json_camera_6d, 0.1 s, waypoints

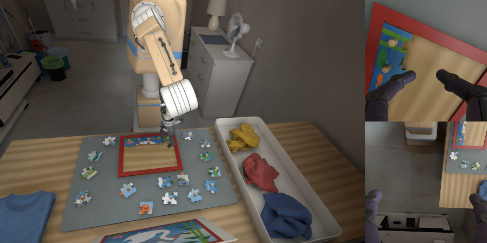R -407 -473 731, -10 73 68, 19 68 -71, 126, tips 0 -74 146, 0 74 147. L -82 108 952, -12 72 69, 59 61 -54, 29, tips 0 23 146, 0 -23 147. Base. Camera 805, 10 -73 -68
{"right": {"position": [-0.407, -0.473, 0.731], "rotation": [0.977, -0.059, 0.204, 0.189, 0.682, -0.706], "gripper": 0.126, "thumb": [0.000, -0.074, 0.146], "index": [0.000, 0.074, 0.147]}, "left": {"position": [-0.082, 0.108, 0.952], "rotation": [0.802, -0.338, 0.492, 0.585, 0.608, -0.537], "gripper": 0.029, "thumb": [0.000, 0.023, 0.146], "index": [0.000, -0.023, 0.147]}, "base": [0.000, 0.000, 0.000]}

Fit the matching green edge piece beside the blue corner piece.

{"right": {"position": [-0.407, -0.473, 0.731], "rotation": [0.977, -0.058, 0.206, 0.189, 0.682, -0.707], "gripper": 0.126, "thumb": [0.000, -0.074, 0.146], "index": [0.000, 0.074, 0.147]}, "left": {"position": [-0.060, 0.114, 0.948], "rotation": [0.854, -0.275, 0.441, 0.505, 0.638, -0.581], "gripper": 0.030, "thumb": [0.000, 0.023, 0.146], "index": [0.000, -0.023, 0.147]}, "base": [0.000, 0.000, -0.001]}
